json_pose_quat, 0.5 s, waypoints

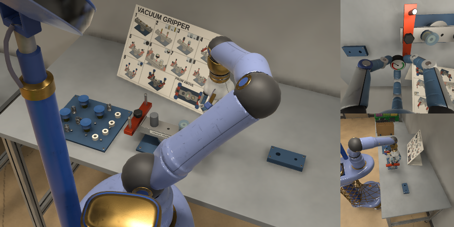R 435 -166 200, 10 -4 -99, 73 69 5, 30, tips 0 -21 146, 20 12 146, -21 12 146. Base. Camera -602 -137 1145, 73 9 -68, 13 -99 1
{"arm": {"position": [0.435, -0.166, 0.200], "rotation": [0.053, 0.396, 0.917, 0.002], "gripper": 0.030, "thumb": [0.000, -0.021, 0.146], "index": [0.020, 0.012, 0.146], "middle": [-0.021, 0.012, 0.146]}, "base": [0.000, 0.000, 0.000]}

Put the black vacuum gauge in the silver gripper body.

{"arm": {"position": [0.443, -0.017, 0.186], "rotation": [0.051, 0.396, 0.917, 0.005], "gripper": 0.015, "thumb": [0.000, -0.009, 0.141], "index": [0.004, 0.003, 0.138], "middle": [-0.005, 0.004, 0.139]}}
